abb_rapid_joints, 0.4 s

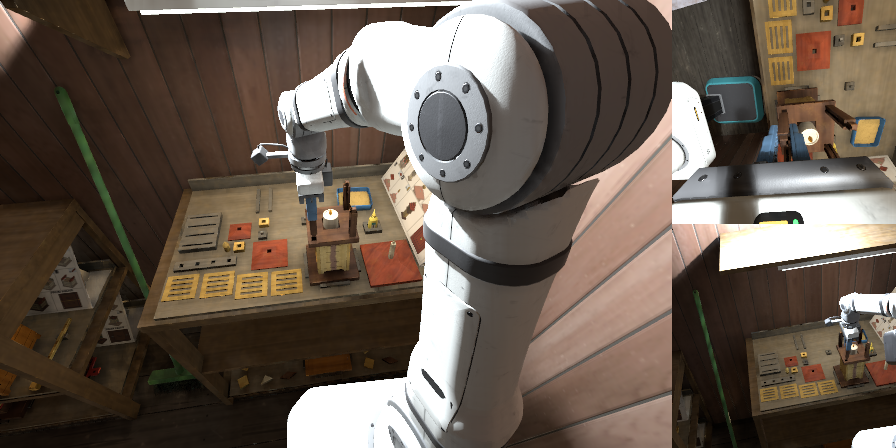R joints -20 8 111 0 60 -72, 468 151 278, 0 0 -100, 100 4 0, 16. Torso joints 530. Head -6 46. Camera 3 142 722, 69 -7 -72, -10 -100 0
MoveAbsJ [-20.2,8.1,111.4,0.2,60.4,-72.3], vmax, fine, tool0;
g_MoveTo 15.5;
Set_torso [529.9];
Set_head [-5.5,46.4];

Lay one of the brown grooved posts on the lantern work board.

MoveAbsJ [-21.8,7.5,110.1,-0.4,61.4,-70.3], vmax, fine, tool0;
g_MoveTo 11.7;
Set_head [-5.5,46.3];
